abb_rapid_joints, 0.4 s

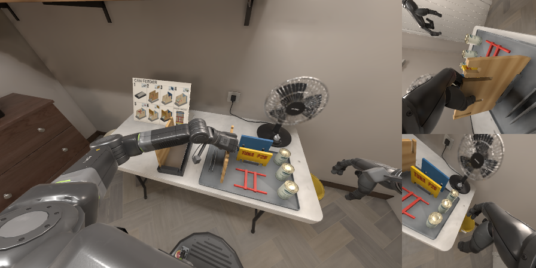R joints -23 111 14 128 64 -44 59, 412 -325 232, 0 0 -100, 100 7 0, 68, tips 15 6 124, 24 88 126, 7 89 125, -10 40 66, -21 39 60. L joints 57 39 -67 107 57 -46 -42, 506 47 148, 61 -4 -79, 6 100 0, 7, tips 15 -35 124, 21 -58 127, 4 -56 126, -10 -40 66, -21 -39 59. Torso joints 294. Base. Head 20 43. Camera 89 27 646, 65 25 -71, 34 -94 -1
T_ROB_R: MoveAbsJ [-22.9,111.0,14.1,128.1,64.1,-44.0,59.3], vmax, fine, tool0;
T_ROB_R: g_MoveTo 67.7;
T_ROB_R: Set_thumb [15.1,5.5,124.3];
T_ROB_R: Set_index [23.8,88.1,125.6];
T_ROB_R: Set_middle [6.7,88.5,125.3];
T_ROB_R: Set_ring [-9.9,40.1,66.3];
T_ROB_R: Set_little [-21.5,38.9,59.5];
T_ROB_L: MoveAbsJ [56.9,38.9,-67.0,107.2,56.7,-46.2,-42.3], vmax, fine, tool0;
T_ROB_L: g_MoveTo 7.0;
T_ROB_L: Set_thumb [15.4,-35.1,124.5];
T_ROB_L: Set_index [21.0,-57.7,126.9];
T_ROB_L: Set_middle [4.1,-56.4,126.4];
T_ROB_L: Set_ring [-9.9,-40.3,66.3];
T_ROB_L: Set_little [-20.7,-39.1,59.4];
Set_torso [293.9];
Set_base [0.0,0.0,0.0];
Set_head [20.0,43.4];

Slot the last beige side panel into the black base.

T_ROB_R: MoveAbsJ [-22.9,111.0,14.1,128.1,64.0,-44.1,59.3], vmax, fine, tool0;
T_ROB_R: g_MoveTo 67.4;
T_ROB_R: Set_thumb [15.2,5.5,124.3];
T_ROB_R: Set_index [23.8,88.9,125.6];
T_ROB_R: Set_middle [6.8,88.9,125.3];
T_ROB_R: Set_ring [-10.0,40.6,66.5];
T_ROB_R: Set_little [-20.8,38.9,59.8];
T_ROB_L: MoveAbsJ [61.7,43.7,-63.6,112.1,63.6,-51.4,-41.9], vmax, fine, tool0;
T_ROB_L: g_MoveTo 0.0;
T_ROB_L: Set_thumb [13.9,-50.0,119.1];
T_ROB_L: Set_index [20.5,-51.7,125.1];
T_ROB_L: Set_middle [4.5,-50.0,123.6];
T_ROB_L: Set_ring [-9.9,-40.4,66.5];
T_ROB_L: Set_little [-20.9,-39.1,59.0];
